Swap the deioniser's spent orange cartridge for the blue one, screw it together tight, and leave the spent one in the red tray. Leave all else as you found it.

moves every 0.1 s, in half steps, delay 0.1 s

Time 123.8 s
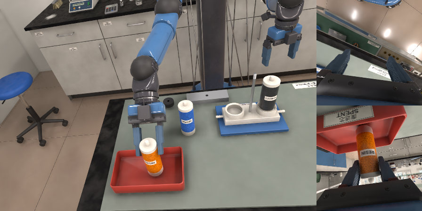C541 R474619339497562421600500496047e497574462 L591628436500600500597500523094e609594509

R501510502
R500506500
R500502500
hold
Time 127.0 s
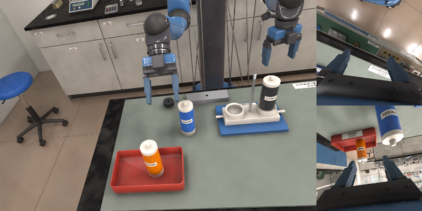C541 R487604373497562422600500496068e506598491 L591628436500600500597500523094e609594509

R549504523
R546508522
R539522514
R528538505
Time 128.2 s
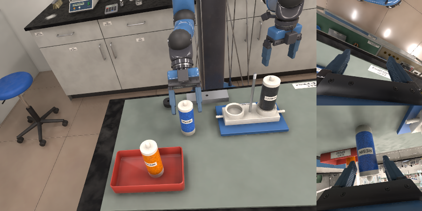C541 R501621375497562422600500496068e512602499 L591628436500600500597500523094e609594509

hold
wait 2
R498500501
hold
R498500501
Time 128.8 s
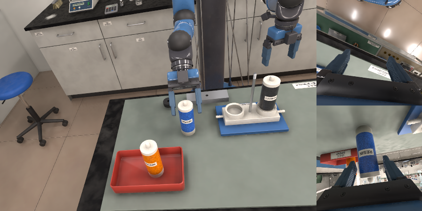C541 R501622375497562422600500496068e512602499 L591628436500600500597500523094e609594509

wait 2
R500500500500500500460
R500500500500500500460
R500498500500500500460
hold
R500498500498500501460
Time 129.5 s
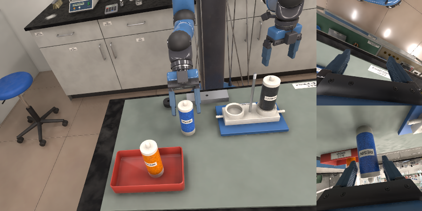C541 R501622375497562422600500496057e512602499 L591628436500600500597500523094e609594509

R500500500498500501460
R500500500501500502490
R500500500501500502490
R500500500500500500490
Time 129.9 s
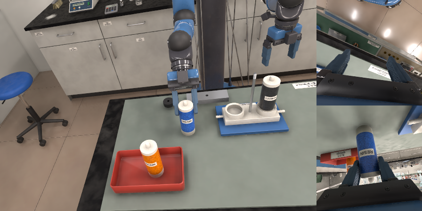C541 R501622375497562422600500496046e512602499 L591628436500600500597500523094e609594509

hold
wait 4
R500496500 L500496500
R500486500e500486500 L500486500e500486500
R500468500e500470500 L500470500e500470500
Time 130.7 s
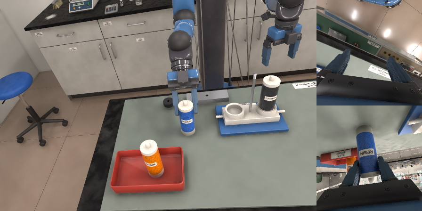C541 R501622375497562422600500496046e512602499 L591627436500600500597500523094e609594509

R501454502e500460500 L500456500e500460500
R502444504e499458498 L501448502e499458498
R501446502e499458498 L501450502e499458498
R500456500e500460500 L501458502e500460500
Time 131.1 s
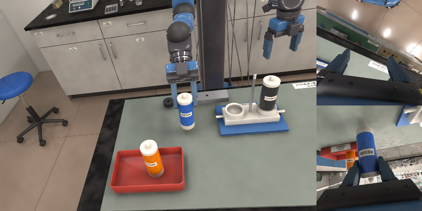C541 R501613375497562422600500496046e512594499 L591618436500600500597500523094e609586509

R500460500e500460500 L500460500e500460500
R500460500e500460500 L500460500e500460500
R501462502e500460500 L500462500e500460500
R499458503e500460500 L499460503e500460500
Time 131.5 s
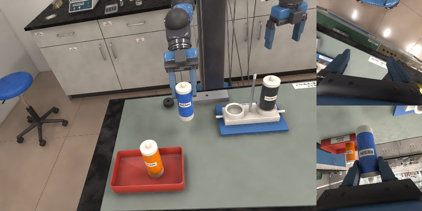C541 R501603375497562422600500496046e512585499 L591609436500600500597500523094e609577509

R499458503e500460500 L499458503e500460500
R500466500e501460502 L501466502e501462502
R500480500e501470502 L500482500e502470504
hold
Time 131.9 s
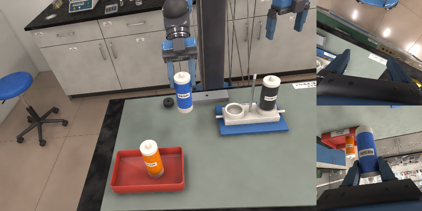C541 R501595375497562421600500496046e512576499 L591601436500600500597500523094e609568509

hold
hold
hold
R501496502
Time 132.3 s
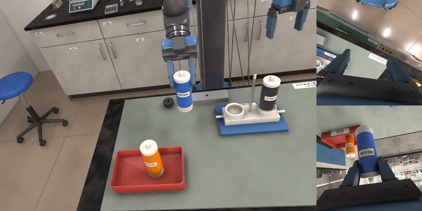C541 R501595375497562422600500496046e512574499 L591600436500600500597500523094e609566509

R505496502500498500500
R515498505500496500500 L501498502
R526498504500494500500
R535498507500494500500
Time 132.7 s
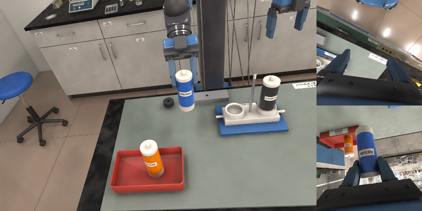C541 R503595375499562422600500499046e512574499 L591600436500600500597500523094e609566509

R544498507500492500500
R556500509500488500500
R560500509500488500500
R560502509500490500500
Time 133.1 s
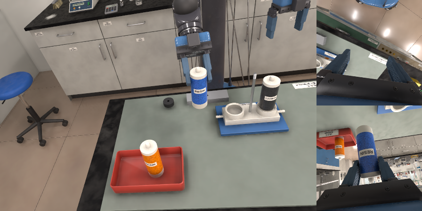C541 R514595377504562422600500506046e514575501 L591600436500600500597500523094e609566509

R560504509499492498500
R561506511499492498500
R561508511
R559512510498498501500
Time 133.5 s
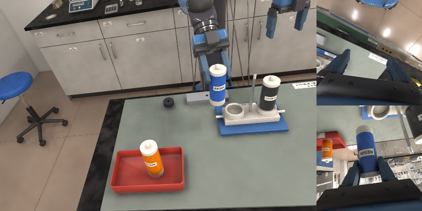C541 R527596379509562422599500512046e517576503 L591600436500600500597500523094e609566509

R550518511498498501500
R539522510
R526520506
R519518505
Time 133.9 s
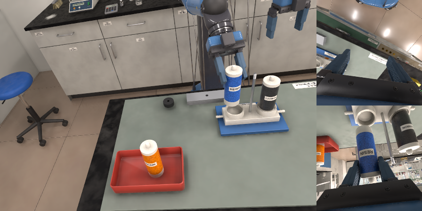C541 R538601381510562422599500513046e519576505 L591600436500600500597500523094e609566509

R510510504
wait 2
R500498500
hold
R500500500
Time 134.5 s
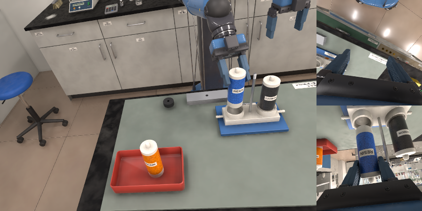C541 R540603381510562422599500513046e520576505 L591600436500600500597500523094e609566509

R500506500
R500510500
R500512500
R500512500
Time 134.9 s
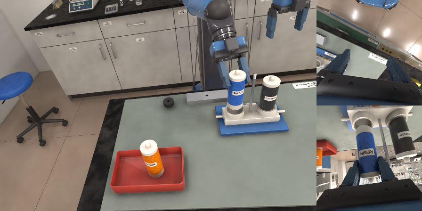C541 R540605381510562422599500513046e520576505 L591600436500600500597500523094e609566509

R500512500
R500510500
R501508502
R501510502
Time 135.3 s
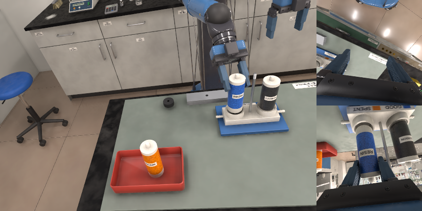C541 R540608381510562422599500513046e520576505 L591600436500600500597500523094e609566509

R501512502
R500510500
R500510500
R501510502
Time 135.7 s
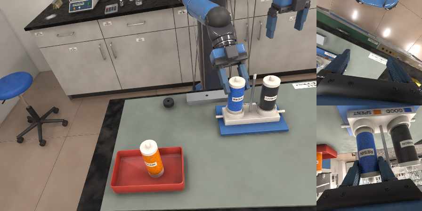C541 R540611381510562422599500513046e520576505 L591600436500600500597500523094e609566509

R501510502
R501506502
R501504502
hold
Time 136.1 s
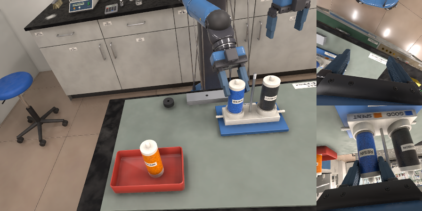C541 R540613381510562422599500513046e520576505 L591600436500600500597500523094e609566509

hold
R498502501502500499514
R498502501502500499513
hold
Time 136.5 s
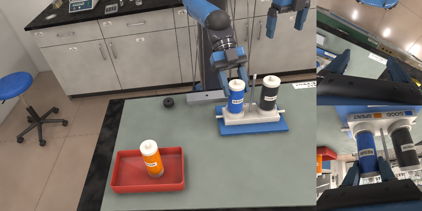C541 R540613381510561422599499513046e520576505 L591600436500600500597500523094e609566509

R501502502501500502500
hold
hold
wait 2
R499498507
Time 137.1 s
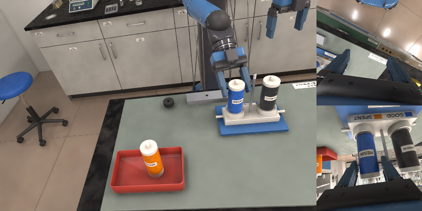C541 R540613381510562422599500513059e520576505 L591600436500600500597500523094e609566509

R498498516
R496500526
R494500533
R494498542
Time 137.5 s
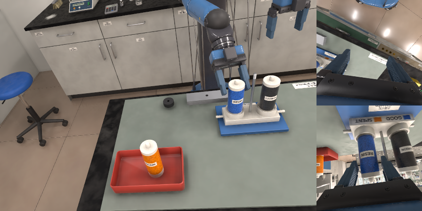C541 R539613384510562422599500513059e519577509 L591600436500600500597500523094e609566509

R493500551
R489504552502498504500
R488506549507492510500
R487508540511486517500
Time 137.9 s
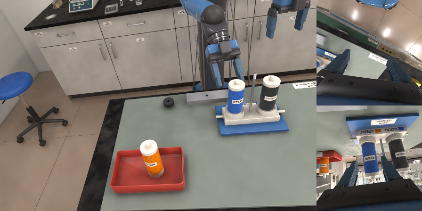C541 R537614395510562422599501513059e518579519 L591600436500600500597500523094e609566509

R485510532516484522500
R488512527516482523500
R490510522516480522500
R490510517517478521500
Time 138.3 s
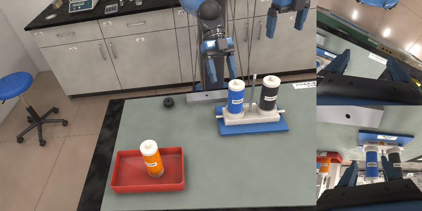C541 R535616402508572431596514526059e517579522 L591600436500600500597500523094e609566509

R490510517517478521500
R490510517517478519500
R490510513517476519500
R489512511517476519500
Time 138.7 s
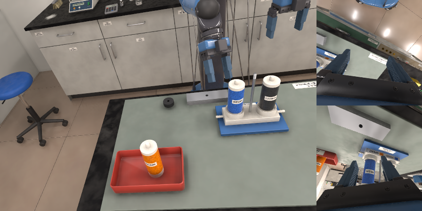C541 R532618406507581442586524544059e517579519 L591600436500600500597500523094e609566509

R491512510516476517500
R490510508518476516500
R489508509517476515500
R489510509517474515500
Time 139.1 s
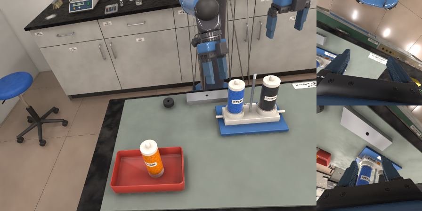C541 R530621408506589454573528563059e517578514 L591600436500600500597500523094e609566509

R490510507517474515500
R490508507518474512500
R490508507518472512500
R490510507517472510500
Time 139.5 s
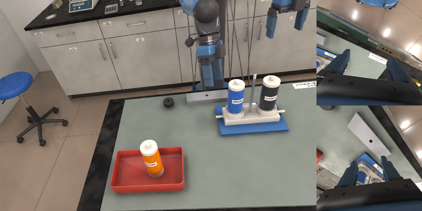C541 R528623410504594467555525580059e518577509 L591600436500600500597500523094e609566509

R490510507517472510500
R490510507517472510500
R490512507516472508500
R489512505518472506500
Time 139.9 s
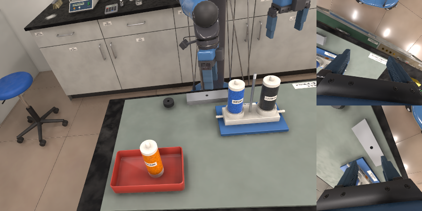C541 R526625412502598481534517592059e518575502 L591600436500600500597500523094e609566509

R490514507518472506500
R489520505518472506500
R487530505517474504500
R491540504512482502500
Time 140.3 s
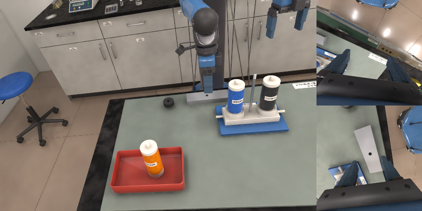C541 R523629413501600495513505599059e518573496 L591600436500600500597500523094e609566509

R494546500504492500500
R496542502
R498536501
R500526500
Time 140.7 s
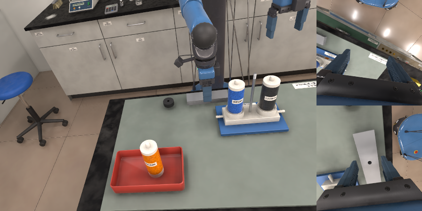C541 R521639413500600500504500600059e517572492 L591600436500600500597500523094e609566509

R502518499
hold
hold
hold
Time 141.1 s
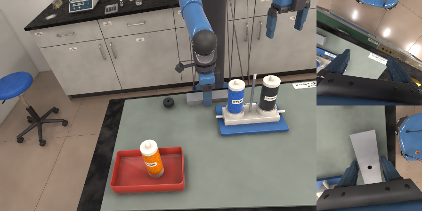C541 R522643413500600500504500600059e517571492 L591600436500600500597500523094e609566509

hold
R501500502500500500460
R502498504500500500460
R501498502500500500460
hold
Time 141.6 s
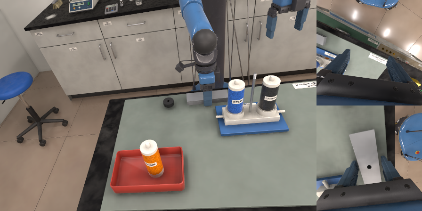C541 R522643413500600500504500600052e517572492 L591600436500600500597500523094e609566509

R500500500500500500460
R500500500500500500490
R500500500500500500490
R500500500500500500490
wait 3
R500490500
R500480500
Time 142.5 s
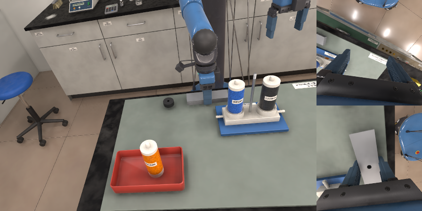C541 R522643413500600500504500600046e517572492 L591600436500600500597500523094e609566509

R500468500
R502458499
R504448498
R504440498
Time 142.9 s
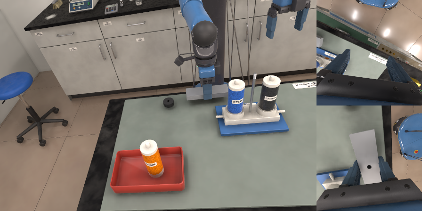C541 R522635413500600500504500600046e517572493 L591600436500600500597500523094e609566509

R506438493
R511438489
R514438487
R516440487
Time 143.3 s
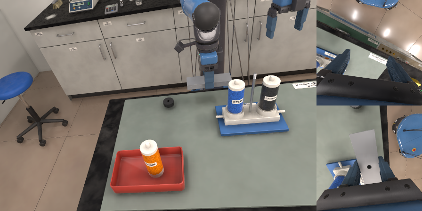C541 R524621411500600500504500600046e518571491 L591600436500600500597500523094e609566509

R520440485
R523442482
R525444481
R526448480
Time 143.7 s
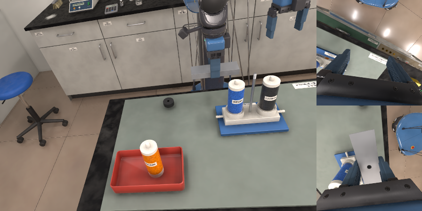C541 R528609408500600500504500600046e520568486 L591600436500600500597500523094e609566509

R532452478
R536456476
R538460471
R539464468
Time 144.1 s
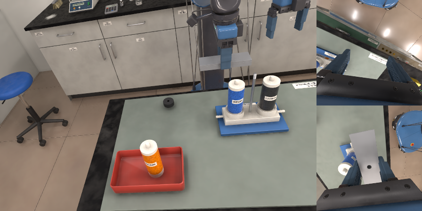C541 R536599402500600500504500600046e523564479 L591600436500600500597500523094e609566509

R542470465
R542476461
R539486453
R535496450
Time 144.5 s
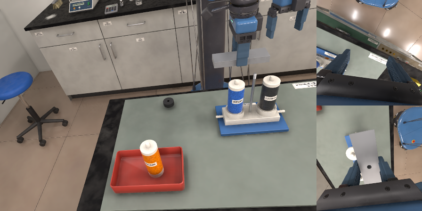C541 R545593394500600501504499600046e528556470 L591600436500600500597500523094e609566509

R527502456
R519504464
R514504472
R509502481
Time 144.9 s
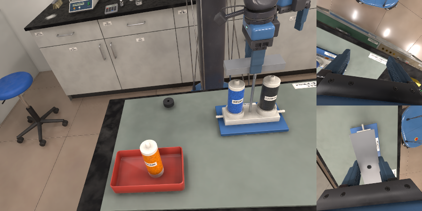C541 R550594384500600501504499600046e531547462 L591600436500600500597500523094e609566509

R505500491
R501498497
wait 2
R498500501
R498504501
